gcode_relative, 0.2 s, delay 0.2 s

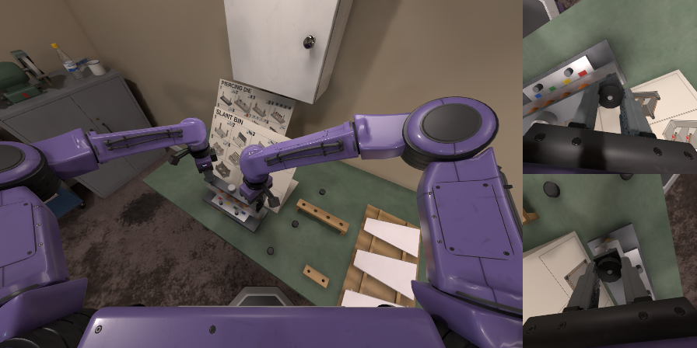R 423 15 133, 0 0 -100, -70 72 0, 33. L 544 202 132, 0 0 -100, 94 34 0, 31. Base. Head 0 52. Camera 126 0 672, 62 0 -79, 0 -100 0

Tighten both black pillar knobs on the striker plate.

T1 G91 G1 X0.0 Y0.0 Z0.0 A0.0 B0.0 C-20.4 S0.0
T2 G91 G1 X-0.5 Y-0.1 Z-0.1 A0.0 B0.0 C-23.2 S0.0
